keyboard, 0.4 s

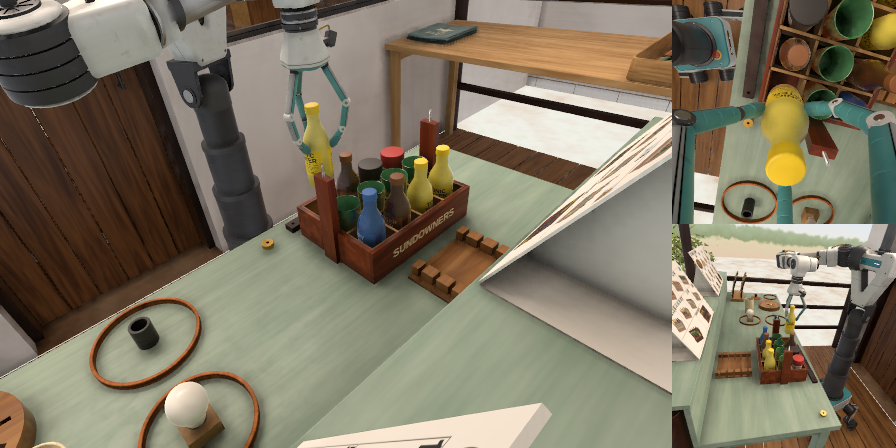R -71 335 716, 0 100 -1, 44 0 -90, 47, tips 0 -29 199, 26 16 199, -25 16 199. Base. Camera 566, -6 60 80, 100 9 0

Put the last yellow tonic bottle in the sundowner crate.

> f33 x15
